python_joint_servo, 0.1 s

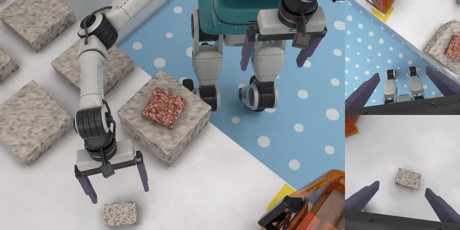R joints 66 53 -47 68 -111 82 -2, 626 -445 124, 38 7 -92, 16 -99 -1, 128. L joints 115 5 -81 86 -65 102 -94, 371 -42 310, 0 0 -100, 0 -100 0, 128. Torso joints 288. Camera 807 -295 990, -41 0 -91, 5 100 -2
right.servo_j([1.146, 0.928, -0.828, 1.193, -1.932, 1.431, -0.042])
right.gripper.move(0.128)
left.servo_j([2.012, 0.086, -1.414, 1.498, -1.138, 1.779, -1.647])
left.gripper.move(0.128)
torso.move(0.288)

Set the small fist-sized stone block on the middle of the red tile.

right.servo_j([1.152, 0.867, -0.851, 1.094, -2.012, 1.365, 0.041])
left.servo_j([2.012, 0.086, -1.414, 1.498, -1.137, 1.779, -1.647])
